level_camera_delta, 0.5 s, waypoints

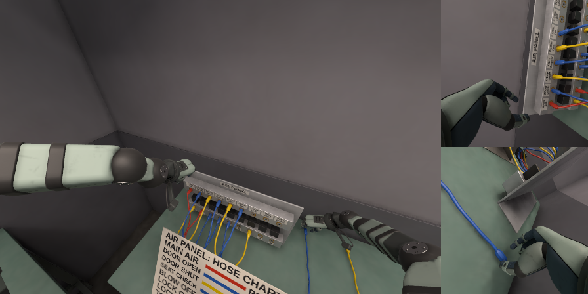R 424 743 356, 4 99 13, -93 -2 38, 17, tips 13 19 104, 13 59 105, 5 37 62, -8 34 55. L -132 398 371, -28 88 38, -71 7 -70, 17, tips 12 -19 105, 13 -60 105, 5 -36 62, -8 -34 55. Base. Camera 1598, 0 58 82, 100 0 0

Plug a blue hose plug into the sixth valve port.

R500523501500497500501t500500500i500500500m500500500r500500500 L500500500500500500501t500500500m500500501r500500499 B500500500
